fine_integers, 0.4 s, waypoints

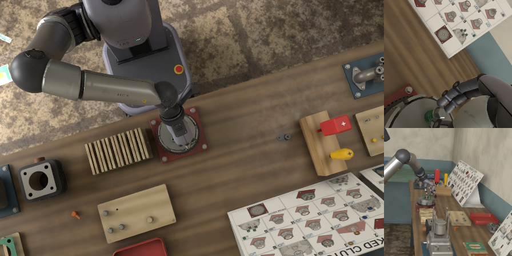R 454 73 116, -1 0 -100, 99 11 -1, 16, tips 13 25 104, 20 53 105, 5 54 106, -8 35 49. Base. Camera 548 61 1122, -11 3 -99, 31 95 0
45418,7271,11601,-20906,-23360,145,1636,1274,2450,10384,2028,5254,10489,462,5438,10551,-849,3503,4922,0,0,0

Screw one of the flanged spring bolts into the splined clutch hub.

45531,7227,11614,-7897,-30345,32,1666,1273,2454,10500,2029,5396,10591,562,5438,10551,-847,3353,5558,1,14,2
